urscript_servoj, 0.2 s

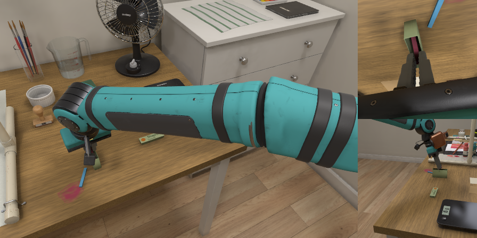R joints -38 25 84 -14 54 40, 789 522 63, 35 3 -94, -8 100 0, 7. Camera 273 521 611, 64 -35 -68, -46 -89 3
servoj([-0.6700, 0.4351, 1.4612, -0.2416, 0.9493, 0.6998])
rq_move(238)

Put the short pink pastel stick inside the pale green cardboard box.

servoj([-0.6705, 0.4316, 1.4700, -0.2474, 0.9357, 0.7039])
